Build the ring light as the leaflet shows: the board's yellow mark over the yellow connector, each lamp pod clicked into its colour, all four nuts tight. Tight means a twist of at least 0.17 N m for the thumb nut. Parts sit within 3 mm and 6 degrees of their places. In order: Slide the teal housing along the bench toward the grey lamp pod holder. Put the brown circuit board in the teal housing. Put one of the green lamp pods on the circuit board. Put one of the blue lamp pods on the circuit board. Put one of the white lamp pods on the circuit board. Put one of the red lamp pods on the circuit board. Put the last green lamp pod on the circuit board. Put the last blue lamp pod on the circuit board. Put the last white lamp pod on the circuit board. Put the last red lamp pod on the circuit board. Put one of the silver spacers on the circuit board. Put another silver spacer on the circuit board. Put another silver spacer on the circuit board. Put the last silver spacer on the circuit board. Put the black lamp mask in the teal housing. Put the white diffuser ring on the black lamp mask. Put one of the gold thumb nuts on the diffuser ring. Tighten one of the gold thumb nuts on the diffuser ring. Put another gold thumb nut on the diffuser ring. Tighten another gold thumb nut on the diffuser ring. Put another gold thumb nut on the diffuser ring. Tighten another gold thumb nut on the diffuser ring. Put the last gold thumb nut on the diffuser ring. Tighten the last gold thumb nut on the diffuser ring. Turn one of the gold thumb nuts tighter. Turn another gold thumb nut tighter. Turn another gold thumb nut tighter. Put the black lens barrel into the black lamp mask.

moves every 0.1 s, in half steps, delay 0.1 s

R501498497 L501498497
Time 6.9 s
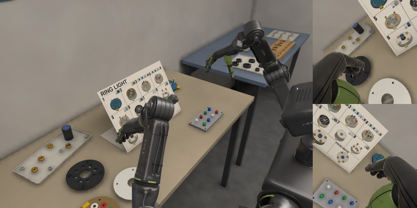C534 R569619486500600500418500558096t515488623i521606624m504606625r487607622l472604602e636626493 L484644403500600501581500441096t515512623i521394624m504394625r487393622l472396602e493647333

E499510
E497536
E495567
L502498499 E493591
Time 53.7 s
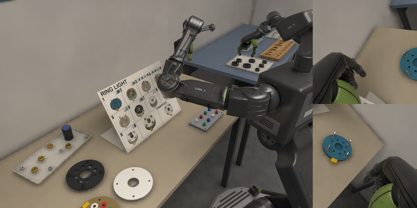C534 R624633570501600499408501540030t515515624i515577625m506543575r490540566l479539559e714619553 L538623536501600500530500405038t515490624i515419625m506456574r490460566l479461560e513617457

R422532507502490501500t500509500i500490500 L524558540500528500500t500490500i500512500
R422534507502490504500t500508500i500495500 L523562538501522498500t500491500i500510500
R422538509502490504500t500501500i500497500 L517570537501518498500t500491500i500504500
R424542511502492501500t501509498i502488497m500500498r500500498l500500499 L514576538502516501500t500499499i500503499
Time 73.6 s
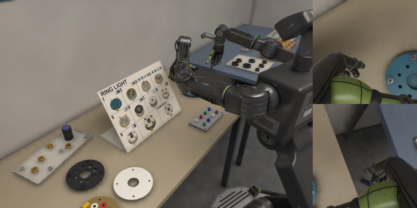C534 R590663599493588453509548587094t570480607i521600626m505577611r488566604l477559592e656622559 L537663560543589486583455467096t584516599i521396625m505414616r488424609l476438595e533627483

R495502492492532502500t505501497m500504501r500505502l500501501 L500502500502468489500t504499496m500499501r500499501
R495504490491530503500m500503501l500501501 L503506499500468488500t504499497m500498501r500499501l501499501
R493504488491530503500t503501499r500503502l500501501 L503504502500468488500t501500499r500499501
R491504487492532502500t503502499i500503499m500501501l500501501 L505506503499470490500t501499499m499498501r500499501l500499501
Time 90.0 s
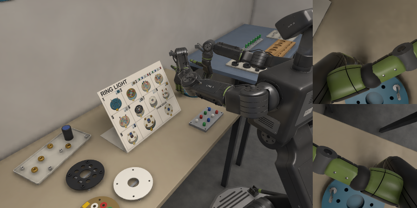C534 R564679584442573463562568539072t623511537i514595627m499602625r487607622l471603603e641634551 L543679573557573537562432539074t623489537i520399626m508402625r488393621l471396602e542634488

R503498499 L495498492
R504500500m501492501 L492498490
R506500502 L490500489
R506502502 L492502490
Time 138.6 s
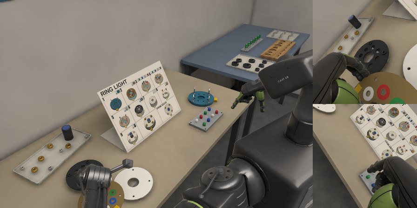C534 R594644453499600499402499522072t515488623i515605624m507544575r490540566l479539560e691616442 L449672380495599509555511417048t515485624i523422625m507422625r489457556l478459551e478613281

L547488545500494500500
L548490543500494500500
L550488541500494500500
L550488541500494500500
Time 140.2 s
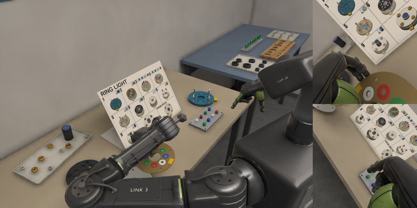C534 R594645454499600499402499522072t515488623i515605624m507544575r490540566l479539560e691616442 L490664417493599508569510429048t515485624i523422625m507422625r489457556l478459551e459626339

L530494524500496500500
L519496512
L508498503t501489499i500504500
L501498498
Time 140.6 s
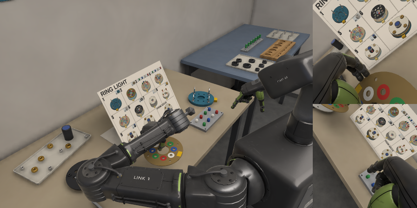C534 R594645454499600499402499522072t515488623i515605624m507544575r490540566l479539560e691616442 L497663423493599508571511431048t515485624i523422625m507422625r489457556l478459551e461627351

hold
hold
hold
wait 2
L500498496
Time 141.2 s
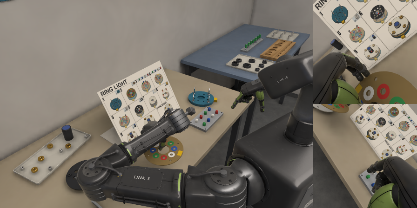C534 R594645454499600499402499522072t515488623i515605624m507544575r490540566l479539560e691616442 L497663423493599508571510431048t515484624i524421626m507422625r489457556l478459551e461627351

hold
hold
L499498497
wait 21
Lt501491499m500505499
hold
Lt501492499m500504499
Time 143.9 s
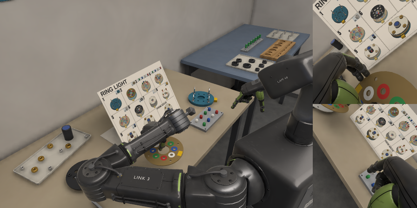C534 R594645454499600499402499522072t515488623i515605624m507544575r490540566l479539560e691616442 L497663423493599508571510431048t516484624i524421626m507422625r489457556l478459551e461628351

Lt500492499
hold
hold
Lt500492499i499504499r500500501 B501498500
B504492500
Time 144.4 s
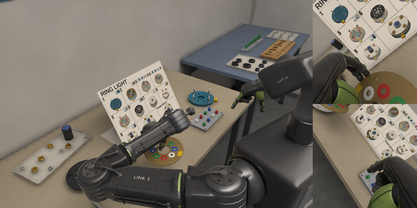C534 R594645454499600499402499522072t515488623i515605624m507544575r490540566l479539560e691616442 L497663423493599508571510431048t516484624i524421626m507422625r489457556l478459551e461628351

B509484500
B514475500
B519467500
B523460500
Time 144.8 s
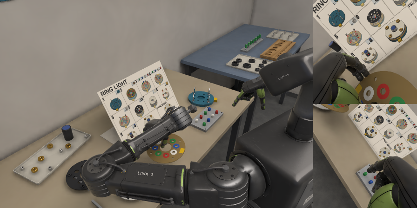C534 R597644459499600500402499522072t515488623i515605624m507544575r490540566l479539560e695616449 L500663429493599508571511431048t516485624i523421625m507422625r490458557l478459551e465628358

B526455500
B529450500
B531446500
B532443501
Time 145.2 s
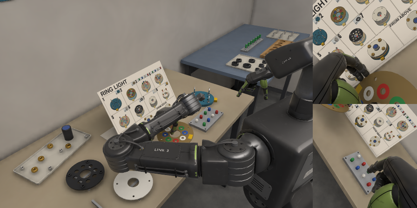C534 R608644480499600499402499522072t515488623i515605624m507544575r490540566l479539560e705616469 L511663449493599508571511431048t516485624i523421625m507422625r490458557l478459551e475628378

B533442501
B534442500
Lt499493499l500500501 B533443499
B531445500
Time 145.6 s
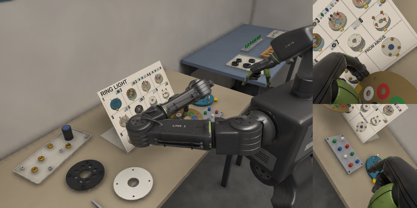C534 R622645506499600499402499522072t515488623i515605624m507544575r490540566l479539560e719616495 L525663475493599508571511431048t516485624i523421625m507422625r490458557l478459551e489628403

B529449500
B527454500
B523459500
B519466501
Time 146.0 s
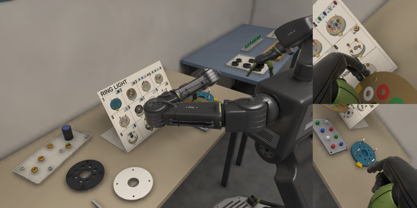C534 R634645530498600499402499522072t515488623i515605624m507544575r490540566l479539560e731616518 L538663499493599507571510431048t515485624i523422625m507422625r490457557l478459552e501627427

B515474500
B510483500
B505491500
hold
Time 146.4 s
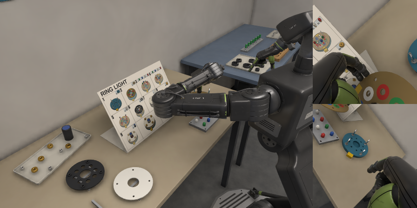C534 R641645542498600499402499522072t515488623i515605624m507544575r490540566l479539560e737616531 L544663511493599507571510431048t515485624i523422625m507422625r490457557l478459552e507627438

hold
hold
hold
hold
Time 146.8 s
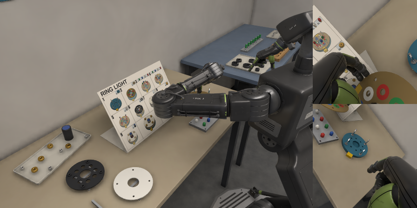C534 R640644542499600500402499522072t515488623i515605624m507544575r490540566l479539560e738616531 L544663511493599508571511431048t515485624i523422625m507422625r490457557l478459552e508628439

hold
hold
hold
hold
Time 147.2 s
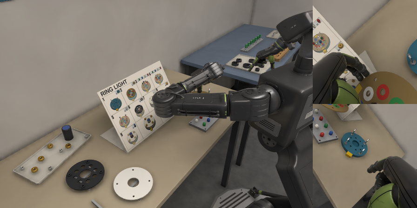C534 R641645543499600499402499522072t515488623i515605624m507544575r490540566l479539560e738616531 L544663512493599508571510431048t515485624i523422625m507422625r490457557l478459552e508628440

hold
L499498497
hold
Lt501492499i500503500
L501498503
L504500512499498502500
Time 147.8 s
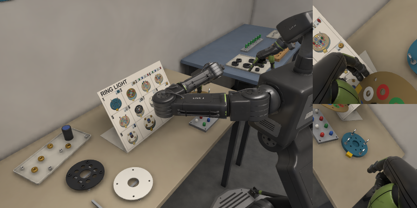C534 R641645542499600499402499522072t515488623i515605624m507544575r490540566l479539560e738616531 L544663512493599508571510431048t515485624i523422625m507422625r490457557l478459552e508628439

R499498497 L509502527499496502500
L511504543498494503500
L512508551496492502500
L514510556496492502500
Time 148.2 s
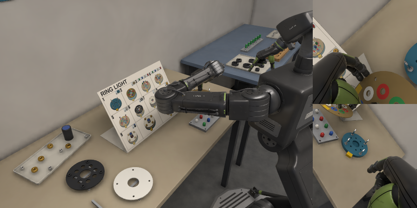C534 R641645542499600499402499522072t515488623i515605624m507544575r490540566l479539560e738616531 L546664519491599506574511433048t515485624i524421625m507422625r490457557l478459552e510628447

L515510557497492505500e528496563
L514510556497492505500e531478563
L513508558498490503500
L514508559498490503500e538492560
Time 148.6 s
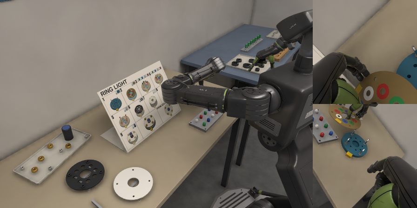C534 R641645542499600499402499522072t515488623i515605624m507544575r490540566l479539560e738616531 L549667532488599501578511438048t515485624i524421625m507422625r490457557l478459552e517627461

L514506559498492503500
L514506559497492505500
L513508554498492503500
L511510545500494504500
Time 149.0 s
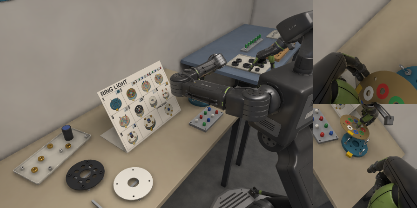C534 R641645542499600499402499522072t515488623i515605624m507544575r490540566l479539560e738617531 L552669546485599498581511443048t515484624i524421625m507422625r490457557l478459552e526626474

L509512534501496503500
L506512523
L505514515500498500500
L504516512500500500500
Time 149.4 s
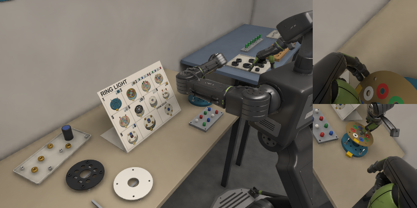C534 R641645542499600499402499522072t515488623i515605624m507544575r490540566l479539560e738616531 L554673553483599497583512445048t515484624i524421625m507422625r490457557l478459552e533627481

L502516511
L502512508
L502506504
hold
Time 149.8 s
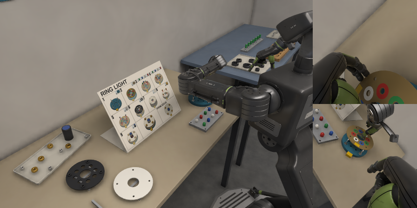C534 R641645542499600499402499522072t515488623i515605624m507544575r490540566l479539560e738616531 L555676556483599496583512445048t515484624i524421625m507422625r490457557l478459552e535629483

hold
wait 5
Lt499493499
hold
hold
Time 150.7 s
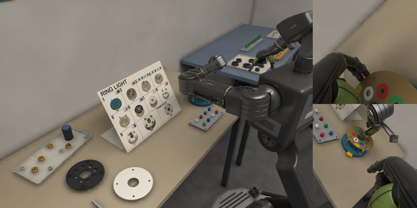C534 R641645542499600499402499522072t515488623i515605624m507544575r490540566l479539560e738616531 L555676556483599497583512445048t515484624i524421625m507422625r490457557l478459552e536629483

hold
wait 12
Lt501493500
hold
hold
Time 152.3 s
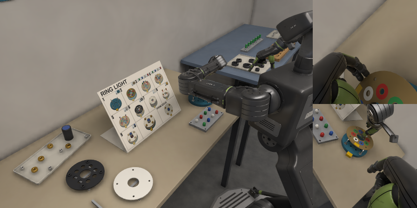C534 R641645542499600499402499522072t515488623i515605624m507544575r490540566l479539560e738616531 L555676556483599497583512445048t515484624i524421625m507422625r490457557l478459552e536629483

hold
hold
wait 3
L498498499499500502500
L498502499498502503500
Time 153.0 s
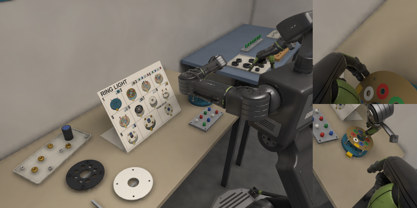C534 R641645542499600499402499522072t515488623i515605624m507544575r490540566l479539560e738616531 L555676556483598497583512445048t515485624i524421625m507422625r490457557l478459552e536629483

L501502498497502505500
L501500498
L501498498499500502500
hold
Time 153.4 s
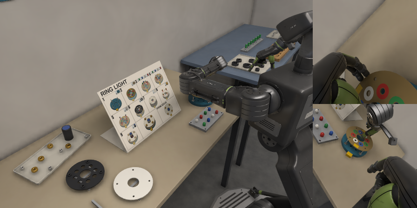C534 R641645542499600499402499522072t515488623i515605624m507544575r490540566l479539560e738616531 L555677556480598495582514444048t515485625i524421625m507422625r490457557l478459552e537629484

hold
hold
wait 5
L498500499
L498502499
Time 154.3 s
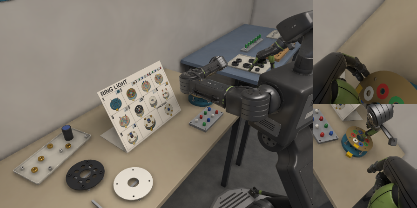C534 R641645542499600499402499522072t515488623i515605624m507544575r490540566l479539560e738616531 L555677556480598495582514444048t515485625i524421625m507422625r490457557l478459552e537629484

L499504497
L499504497498502499500
L501504498
L501504498
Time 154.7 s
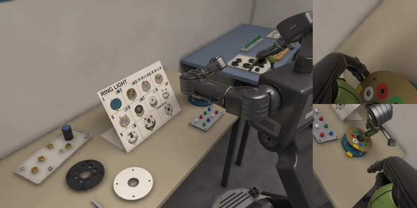C534 R641645542499600499402499522072t515488623i515605624m507544575r490540566l479539560e738616531 L555679557480598494581513444048t515485625i524422625m507422625r490457557l478459552e537630484

L499504497
L499504497
L499502497e502496501
L499502497498500499500
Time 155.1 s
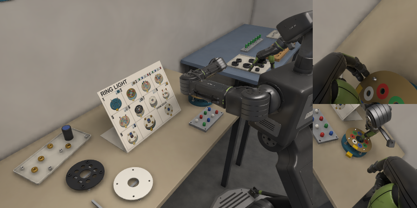C534 R641645542499600499402499522072t515488623i515605624m507544575r490540566l479539560e738616531 L555680557480598494581513444048t515485625i524421625m507422625r490457557l478459552e537631484

hold
hold
hold
hold
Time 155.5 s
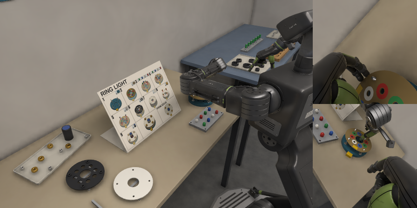C534 R641645542499600499402499522072t515488623i515605624m507544575r490540566l479539560e738616531 L555681557480598493582512443048t515485625i524421625m507422625r490457557l478459552e538630484

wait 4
L499496497
hold
hold
L499498497
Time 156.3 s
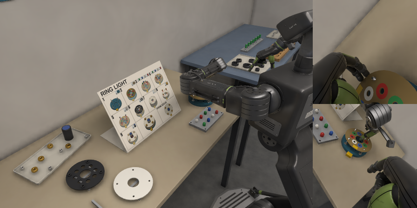C534 R641645542499600499402499522072t515488623i515605624m507544575r490540566l479539560e738616531 L555680557480598493582512443048t515485625i524421625m507422625r490457557l478459552e537630484

L499502497
L499506497
L499506497
L499506497
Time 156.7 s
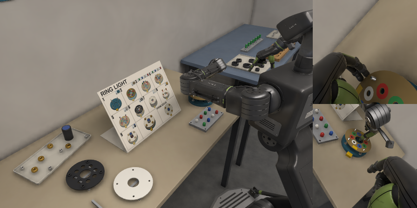C534 R641645542499600499402499522072t515488623i515605624m507544575r490540566l479539560e738616531 L555682557480598493582512443048t515485625i524421625m507422625r490457557l478459552e538631484

L499506497t499492499m500503500
L502508497
L502508497
L499508497
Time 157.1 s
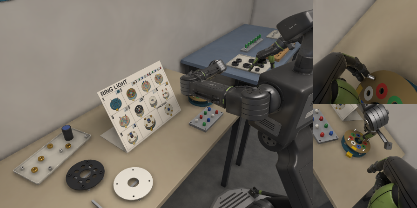C534 R641645542499600499402499522072t515488623i515605624m507544575r490540566l479539560e738616531 L555684556480598493582512443048t515484624i524421625m507422625r490457557l478459552e538632484

L499506497
L499508497
L499508497
L499508497
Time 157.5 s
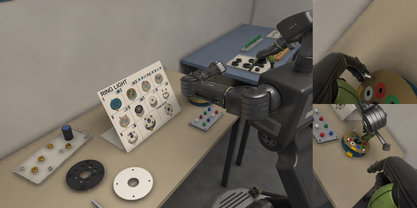C534 R641645542499600499402499522072t515488623i515605624m507544575r490540566l479539560e738616531 L555686557481598493582512443046t515484624i524421625m507424625r490457557l478459552e538633484

L498506496
L499504497
L499502497t500493499i500506500m500501500
hold
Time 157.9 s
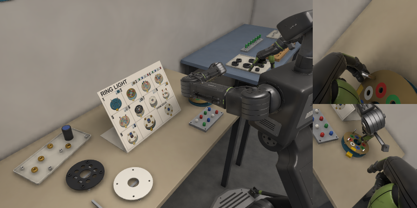C534 R641645542499600499402499522072t515488623i515605624m507544575r490540566l479539560e738616531 L555687556481598493582512444045t514483624i524421625m506424625r490457557l478459552e538634484

Lt501493499
hold
hold
Lt501494500i499503500r500500501
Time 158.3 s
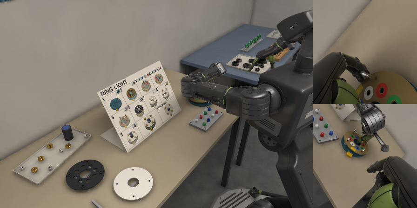C534 R641645542499600499402499522072t515488623i515605624m507544575r490540566l479539560e738616531 L555687556481598493582512443045t514483624i524422626m506425625r490458557l478459552e538634484

Lt501495500l501501501
Lr500501502
L499498497l501501502
Li500504499
hold
hold
L499498497
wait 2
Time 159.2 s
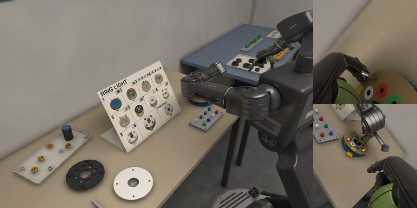C534 R641645542499600499402499522072t515488623i515605624m507544575r490540566l479539560e738616531 L555687556481598493582512443045t515483624i524423625m507424625r490458560l479460554e538634484

hold
Lt501496500i500502500m500501500
Lt500499500i500501500m500501500
Lt500501500i500499500m500499500
Lt500503500i500497500m500497500
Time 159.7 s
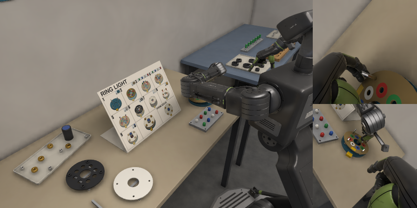C534 R641645542499600499402499522072t515488623i515605624m507544575r490540566l479539560e738616531 L555687556481598493582512443046t515484624i524422625m507424626r490458560l479460554e538634484

Lt500505500i500495500m500494500
Lt500512500i500487500m500488500r500500502l500500502
Li500489500r500502503l500500503
Lt500506500i500495500r500502504
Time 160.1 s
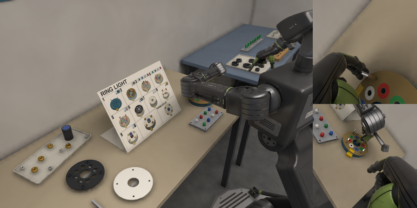C534 R641645542499600499402499522072t515488623i515605624m507544575r490540566l479539560e738616531 L555687556481598493582512443064t514492625i524413626m507415626r490459561l479460555e538634484

Li500501500
Lr500500502l500500502
Lr500500502
hold
Lr500499501
Ll500501501
hold
Ll501501501
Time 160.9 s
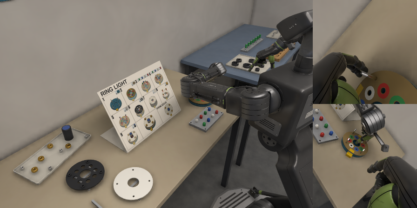C534 R641645542499600499402499522072t515488623i515605624m507544575r490540566l479539560e738616531 L555687556481598493582512443069t514496624i524411625m507411626r490460566l478461560e538634484

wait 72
L499490497
L498482496
L498474496
L498466496
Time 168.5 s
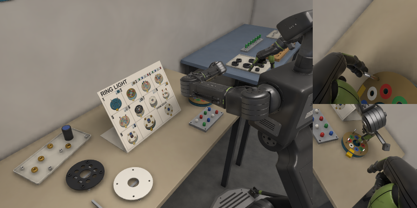C534 R641645542499600499402499522072t515488623i515605624m507544575r490540566l479539560e738616531 L555685556481598493582512443069t514496624i524411625m507411626r490459566l479461560e538633484

L498462496503502495500
L499464494505504489500
L499458490506508483500
L498452484507512478500
